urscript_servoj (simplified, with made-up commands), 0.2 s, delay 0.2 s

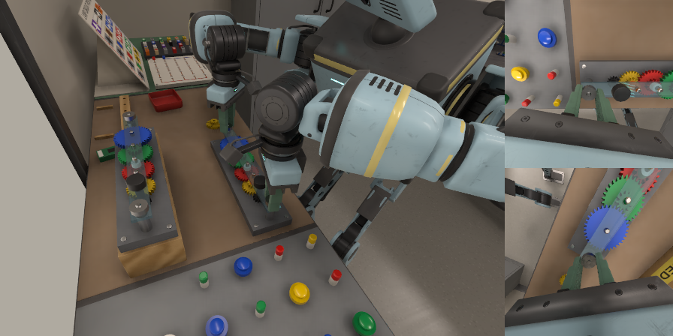R joints 128 49 -82 121 100 -99 -44, 430 -204 78, 0 0 -100, 89 45 0, 25. L joints 137 22 -95 94 -76 89 41, 512 65 79, 0 0 -100, -51 -86 0, 25. Torso joints 335. Base. Camera 771 291 458, -50 -56 -66, -77 63 5
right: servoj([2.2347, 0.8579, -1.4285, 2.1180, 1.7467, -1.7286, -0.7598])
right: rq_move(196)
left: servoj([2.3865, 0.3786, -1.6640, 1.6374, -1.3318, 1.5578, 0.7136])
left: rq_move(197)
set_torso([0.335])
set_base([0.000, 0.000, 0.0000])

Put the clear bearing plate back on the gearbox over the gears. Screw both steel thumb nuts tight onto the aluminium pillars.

right: servoj([2.2917, 0.8621, -1.4923, 2.1177, 1.7673, -1.6879, 0.1472])
right: rq_move(222)
left: servoj([2.3474, 0.3798, -1.6094, 1.6357, -1.3660, 1.6000, -0.1924])
left: rq_move(223)
set_torso([0.334])
set_base([0.000, 0.000, 0.0002])
